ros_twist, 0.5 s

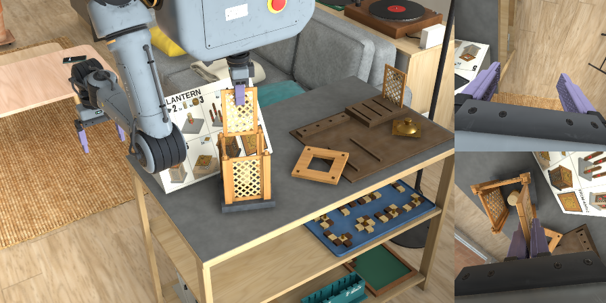R 245 -141 1141, 0 0 -100, 92 -38 0, 10. L 275 280 1131, 0 0 -100, 0 100 0, 94. Base. Camera -991 533 1966, 72 -36 -59, -48 -87 -5

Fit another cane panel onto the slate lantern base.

right_twist: {linear: {x: 0.000, y: 0.000, z: -0.022}, angular: {x: 0.00, y: 0.00, z: 0.00}}
right_gripper: {position: 0.006}
left_twist: {linear: {x: 0.000, y: 0.000, z: 0.000}, angular: {x: 0.00, y: 0.00, z: 0.00}}
left_gripper: {position: 0.094}
cmd_vel: {linear: {x: 0.000, y: 0.000}, angular: {z: 0.000}}
